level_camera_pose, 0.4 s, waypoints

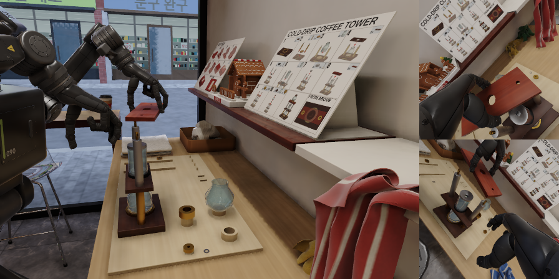R -274 189 642, 0 100 0, 83 0 56, 73, tips 15 3 124, 24 91 125, 6 91 125, -10 41 65, -22 39 59. L -193 145 858, 1 100 1, -100 1 -2, 76, tips 15 -5 125, 23 -97 127, 6 -94 125, -10 -42 56, -22 -42 51. Base. Camera 1281, 1 27 96, 100 -2 0
R431547410500600500583500556073t500500500i500500500m500500500r500500500l500500500 L452536464501600501400501498076t500500500i500500500m500500500r500500500l500500500 B500500500

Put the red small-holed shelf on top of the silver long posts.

L444540458500600500404500473061t500481499i500504501m500514499r500501501
